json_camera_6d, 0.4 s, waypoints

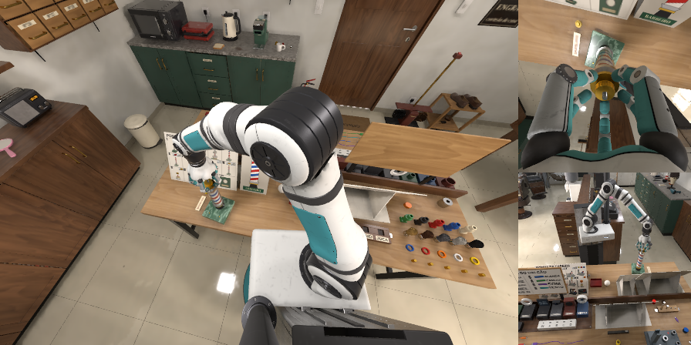R -219 41 743, 0 54 84, 58 68 -44, 46, tips 0 -31 147, 29 -9 147, 18 25 147, -18 25 147, -29 -10 147. Base. Camera 936, 0 -54 -84
{"arm": {"position": [-0.219, 0.041, 0.743], "rotation": [0.814, -0.487, 0.316, 0.580, 0.683, -0.444], "gripper": 0.046, "thumb": [0.000, -0.031, 0.147], "index": [0.029, -0.009, 0.147], "middle": [0.018, 0.025, 0.147], "ring": [-0.018, 0.025, 0.147], "little": [-0.029, -0.010, 0.147]}, "base": [0.000, 0.000, 0.000]}

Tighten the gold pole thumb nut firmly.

{"arm": {"position": [-0.218, 0.044, 0.751], "rotation": [0.819, -0.484, 0.308, 0.573, 0.690, -0.442], "gripper": 0.041, "thumb": [0.000, -0.027, 0.147], "index": [0.027, -0.009, 0.147], "middle": [0.017, 0.024, 0.147], "ring": [-0.017, 0.024, 0.147], "little": [-0.027, -0.009, 0.147]}, "base": [0.000, 0.000, 0.000]}
